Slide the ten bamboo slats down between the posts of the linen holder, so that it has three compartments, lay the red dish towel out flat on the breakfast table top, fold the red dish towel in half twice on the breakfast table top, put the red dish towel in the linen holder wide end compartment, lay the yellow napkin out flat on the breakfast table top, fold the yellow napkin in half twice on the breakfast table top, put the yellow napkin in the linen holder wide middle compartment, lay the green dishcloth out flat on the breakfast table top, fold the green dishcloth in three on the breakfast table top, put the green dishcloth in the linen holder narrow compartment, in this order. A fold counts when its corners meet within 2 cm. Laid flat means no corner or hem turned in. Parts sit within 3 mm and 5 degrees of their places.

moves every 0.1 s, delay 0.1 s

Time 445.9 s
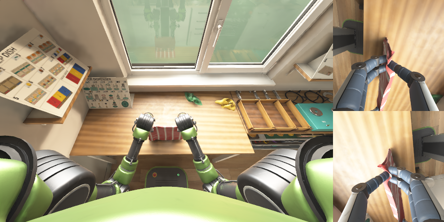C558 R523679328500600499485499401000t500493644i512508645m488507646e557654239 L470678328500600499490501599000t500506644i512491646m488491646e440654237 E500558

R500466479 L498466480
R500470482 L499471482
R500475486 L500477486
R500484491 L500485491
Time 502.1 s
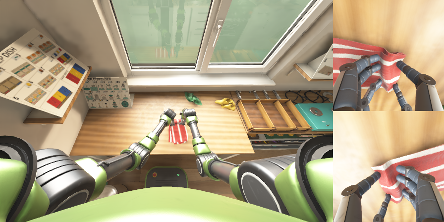C558 R533725365485599495490493401032t500475646i512525647m488524647e551652267 L512725363516599494494507600034t500526645i512473646m488476646e462647277 E500558

R499502493t500505500i500495500m500494500 L500505491t500495500i500503501m500505500
R499502493t500505500i500495500m500494500 L500505491t500495500i500503501m500505500
R499503493t500505500i500495500m500494500 L500505491t500495500i500503501m500505500
R499503493t500505500i500495500m500494500 L499505491t500495500i500503501m500505500
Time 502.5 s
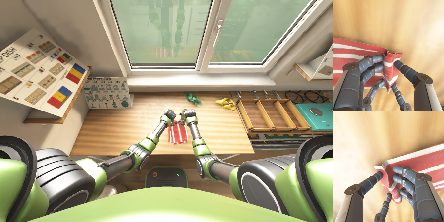C558 R532725363485599494490493401020t500480646i512518646m488517647e551652265 L512725361516599494494507600023t500521646i512479645m488482646e461648275 E500558

R499503493t500505500i500496501m500494500 L499505492t500495500m500505500
R499503494t500506500i500496501m500494500 L498505493t500495500i500501502m500505500
Rt500501499i500496500m500493499 Lt500495500i500501502m500505500
R500504496t500501499i500495500m500493499 Lt500499500i500501502m500506500
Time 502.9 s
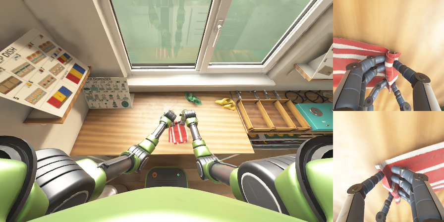C558 R532725362485599495490493401013t500482647i512514647m488512648e551653264 L512725360516599495494506600015t500517646i512484645m488486647e461648274 E500558

Ri500495500m500492499 Li500502501m500506499
Ri500499500m500492499 Lt500500499i500502501m500507499
Rt500502499i500501500m500492499 Li500502501m500507499
Rt500507498i500496499m500493497 Li500502501m500507499
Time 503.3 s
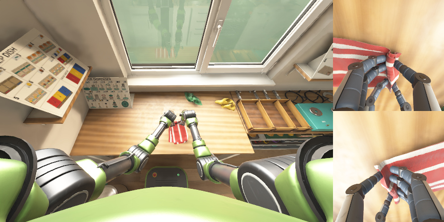C558 R532725362485599494490493401013t500480646i512512646m488508648e551653264 L512725360516599494494507600014t500519646i512487645m488490648e460648274 E500558

Rt500519492i500487495m500485492 Li500497502m500508499
Rt500529486i500479491m500477487 Lt500499500m500508499
Rt500530484i500478489m500476486 Lt500494498i500501500m500507497
Rt500527486 Lt500482493i500511497m500515492
Rt500526486 Lt500472486i500519493m500523487
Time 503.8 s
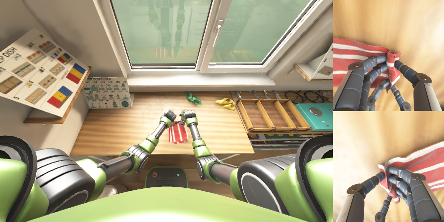C558 R532725362485599494490493401004t500486644i512509645m488505647e551653264 L512725360516599494494507600013t500520646i512487645m488493649e461648274 E500558

Lt500471484i500520491m500525485
hold
Lt500474486
Lt500477488
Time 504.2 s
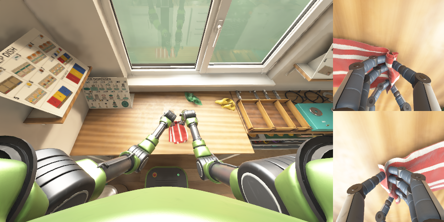C558 R532725362485599494490493401004t500486644i512508645m488505647e551653264 L512725360516599494494507600006t500514643i512488645m488494647e461648274 E500558

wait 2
R501500498 L497501497
R500494496 L496495495
R499484494 L494486493
R498474492 L494475490
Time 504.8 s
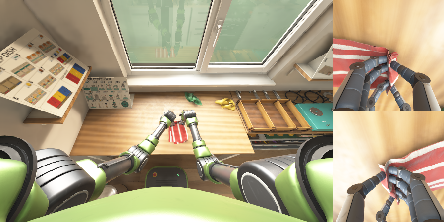C558 R532724361485599494490492401003t500486644i512507645m488506647e551653263 L512725359516599494494507600002t500512642i512490644m488495647e460649273 E500558

R497466490 L494466488
R496462489 L494461487
R496462488 L493461487
R495462488 L491461487
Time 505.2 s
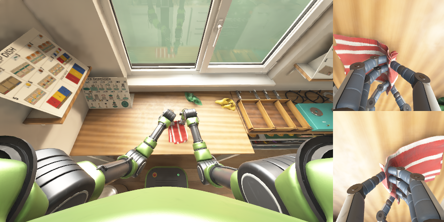C558 R531714358485599494490493401003t500486644i512506645m488506647e551653259 L510715356516599494494507600002t500512642i512490644m488495647e458650268 E500558

R494463487 L489463486
R492465485 L487464485
R490465484 L486465483
R488466484 L485466482
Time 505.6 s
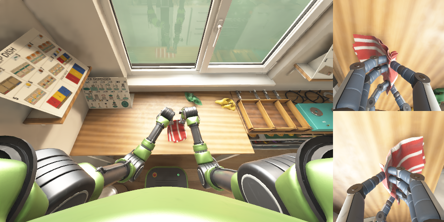C558 R528703354484599494490493401003t500486644i512506645m488506647e552654255 L508704352516599494494507600002t500512642i512490644m488495647e455652264 E500558

R486466483 L484467481
R485466482 L483467481
R485465482 L483467482
R485465483 L484465483
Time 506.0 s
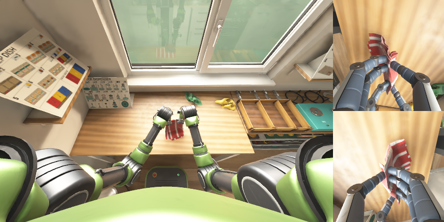C558 R524693349485599494490493401003t500486644i512506645m488506647e552654253 L503693346516599494494507600002t500512642i512490644m488495647e452653260 E500558

R486465483 L485465483
R486466483 L485465483
R486467483 L484466484
R486468483 L484466485
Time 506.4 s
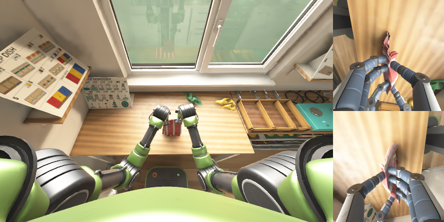C558 R519682344485599494490493401003t500486644i512506645m488506647e551654252 L499682342516599494494507600002t500512642i512490644m488495647e450653257 E500558

R487471485 L486471486
R489475487 L489476487
R493482491 L492484490
hold
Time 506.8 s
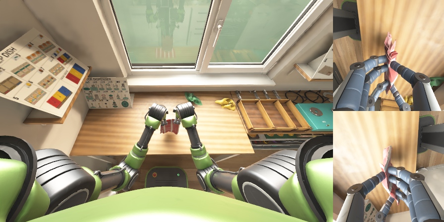C558 R515673340485599494490493401003t500486644i512506645m488506647e551654253 L495674338516599494494507600002t500512642i512490644m488495647e449654255 E500558

hold
R500498499
hold
hold
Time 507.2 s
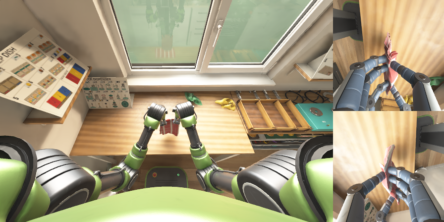C558 R514672339485599494490492401003t500486644i512506645m488506647e550654253 L494672337516599494494507600002t500512642i512490644m488495647e449654255 E500558

hold
hold
hold
hold
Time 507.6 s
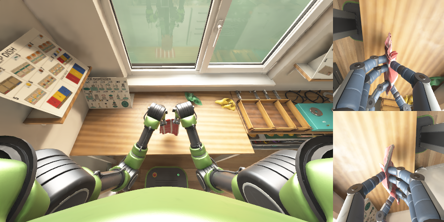C558 R514672339485599494490492401003t500486644i512506645m488506647e550654254 L494672337516599494494507600002t500512642i512490644m488495647e449654255 E500558

hold
hold
hold
hold
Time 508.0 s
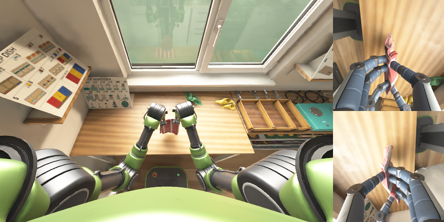C558 R514672339485599494490492401003t500486644i512506645m488506647e550654254 L494672337516599494494507600002t500512642i512490644m488495647e449654255 E500558

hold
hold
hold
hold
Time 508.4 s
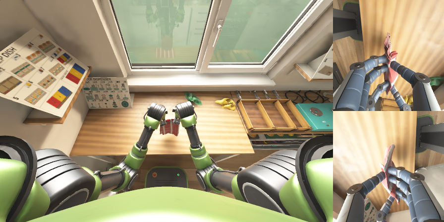C558 R514672339485599494490492401003t500486644i512506645m488506647e550654254 L494672337516599494494507600002t500512642i512490644m488495647e449654255 E500558

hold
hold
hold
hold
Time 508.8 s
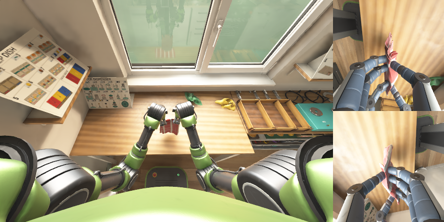C558 R514672339485599494490492401003t500486644i512506645m488506647e550654254 L494672337516599494494507600002t500512642i512490644m488495647e449654255 E500558

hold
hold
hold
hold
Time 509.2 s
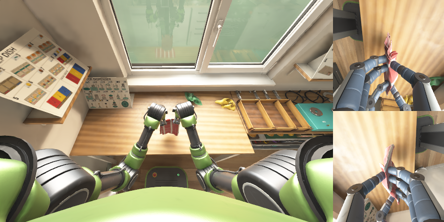C558 R514672339485599494490492401003t500486644i512506645m488506647e550654254 L494672337516599494494507600002t500512642i512490644m488495647e449654255 E500558

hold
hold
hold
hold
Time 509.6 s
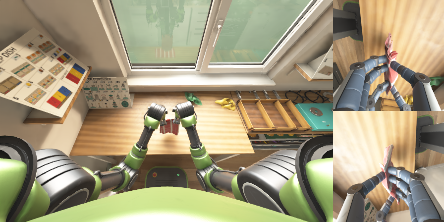C558 R514672339485599494490492401003t500486644i512506645m488506647e550654254 L494672337516599494494507600002t500512642i512490644m488495647e449654255 E500558

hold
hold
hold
R500502494 L499501493
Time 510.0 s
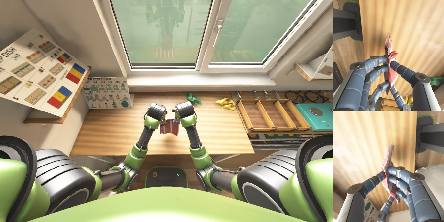C558 R514672339485599494490492401003t500486644i512506645m488506647e550654254 L494672337516599494494507600002t500512642i512490644m488495647e449654255 E500558

R500506487 L499504487
R500511478 L498509477
R500515472 L498514471
R500521474 L499521474
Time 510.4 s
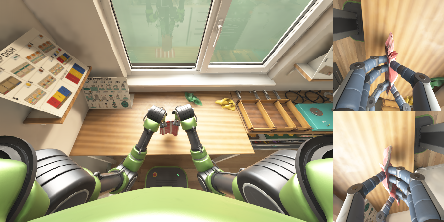C558 R514674335485599494490492401003t500486644i512506645m488506647e551654250 L494674333516599494494507600002t500512642i512490644m488495647e447654252 E500558

R501526483 L499526484
R501529499 L500529499
R501530513 L500530513
R501531522 L499530522
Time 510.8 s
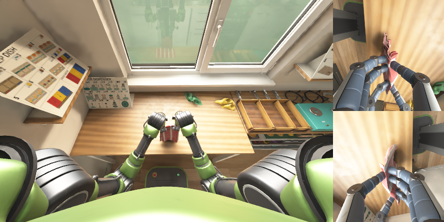C558 R514682332485599494490492401003t500486644i512506645m488506647e555654244 L494682329515599494494507600002t500512642i512490644m488495647e444654246 E500558

R501530525 L498531526
R501530526 L497531527
R501530527 L497530526
R500530526 L498530525
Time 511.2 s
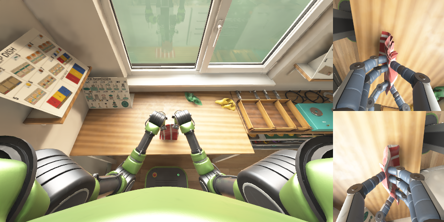C558 R514691339485599493490492401003t500486644i512506645m488506647e553654246 L494692337516599493494508600002t500512642i512490644m488495647e445654248 E500558

R500530525 L499530525
R500531524 L500532524
R501531523 L500532523
R501533524 L500532523
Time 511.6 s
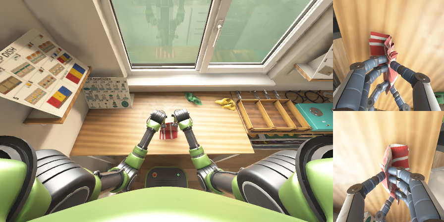C558 R514701347485599493490492401003t500486644i512506645m488506647e551654252 L494701345515599493494508600002t500512642i512490644m488495647e448654253 E500558

R501533524 L499532523
R501535523 L499532523
R500535522 L499533523
R501534522 L500533524
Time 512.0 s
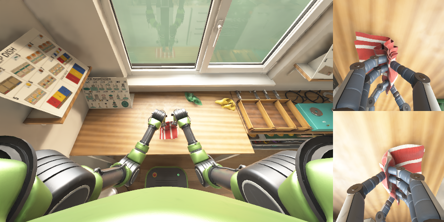C558 R514712355485599493490492401003t500486644i512506645m488506647e549653258 L494712352516599493494508600002t500512642i512490644m488495647e450653259 E500558

R501532523 L500532524
R501526521 L501528520
R500520517 L501521515
R500512510 L500513509
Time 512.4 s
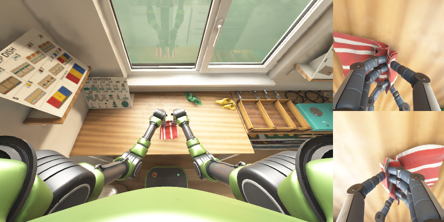C558 R514721362485599493490492401003t500486644i512506645m488506647e547652265 L494722359515599493494508600002t500512642i512490644m488495647e453651266 E500558

hold
hold
hold
R500501500
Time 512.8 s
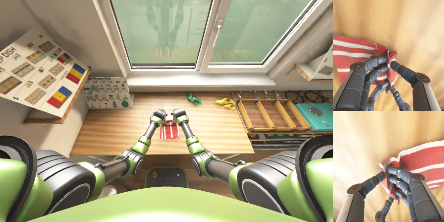C558 R514723364485599494490492401003t500486644i512506645m488506647e546651268 L494724362516599494494507600002t500512642i512490644m488495647e453651269 E500558

hold
R500501501 L500501500
R500501503 L500501502
R500502506 L500501506
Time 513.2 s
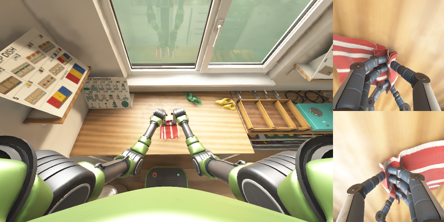C558 R514723364485599494490492401003t500486644i512506645m488506647e546651268 L494724362516599494494507600002t500512642i512490644m488495647e453651269 E500558

R500503510 L500501511
R501504513 L500501514
R501504515 L500501517
R501504513 L500501516
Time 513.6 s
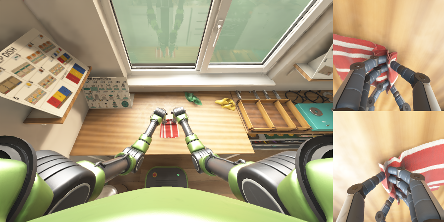C558 R514724367485599494490492401003t500486644i512507645m488506647e546650272 L494724365516599494494507600002t500512642i512490644m488495647e454650272 E500558

R501503510 L500501513
R501503506 L500501509
R501503503
hold
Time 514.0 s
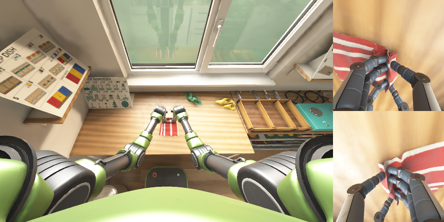C558 R515724371485599494490492401003t500486644i512507645m488506647e545649275 L494725369516599494494507600002t500512642i512490644m488495647e456648277 E500558

hold
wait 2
Lt500516503i500495502m500491500
Lt500531506
Lt500531506
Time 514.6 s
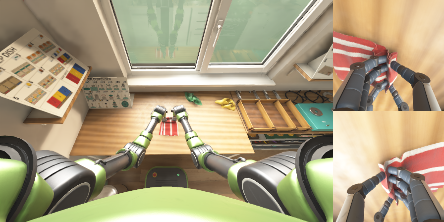C558 R515724371485599494490492401003t500486644i512507645m488506647e545649276 L494725370516599494494507600004t500513642i512490645m488494647e456648278 E500558

Lt500529501
Lt500519498
hold
hold
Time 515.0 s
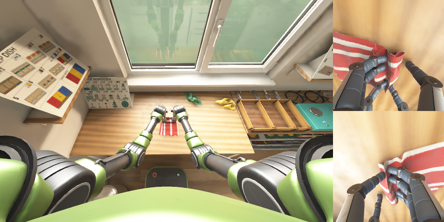C558 R515724371485599494490492401003t500486644i512507645m488506647e545649276 L494725370515599494494507600046t500550647i512488645m488487647e456648278 E500558

Lm500499500
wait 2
Rt500488501i500508502m500509500
Rt500471504
Rt500471504i500507502
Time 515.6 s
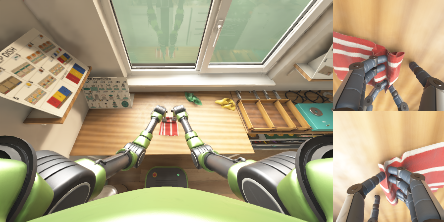C558 R515725371485599494490492401005t500485644i512508645m488506646e545649276 L494725370515599494494507600051t500555646i512488645m488486647e456648278 E500558

Rt500472501
Rt500472497
Rt500471495
Rt500473493
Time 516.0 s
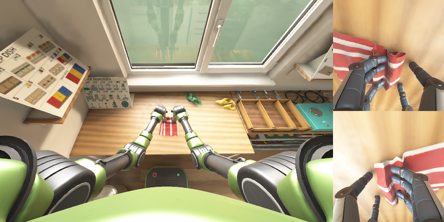C558 R515725371485599494490493401046t500450647i512513646m488514647e545649275 L494725370515599494494507600051t500555646i512488645m488486647e456648277 E500558

Rt500493498
Rt500509502
Rt500515503
Rt500511502
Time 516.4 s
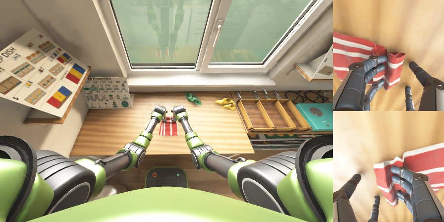C558 R515725371485599494490493401064t500433643i512514646m488514647e545649275 L494725370515599494494507600051t500555646i512488645m488486647e456648277 E500558

Rt500506501
hold
hold
L500495498
L499490499
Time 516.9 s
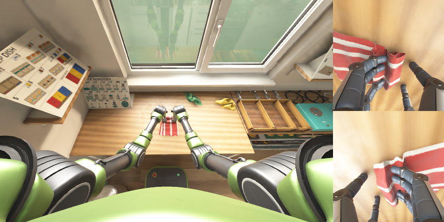C558 R515725371485599494490492401052t500444645i512514646m488514647e545649276 L494725370515599494494507600051t500555646i512488645m488486647e456648277 E500558

L499484501
L499482505i500499501
L499485511
L499492516
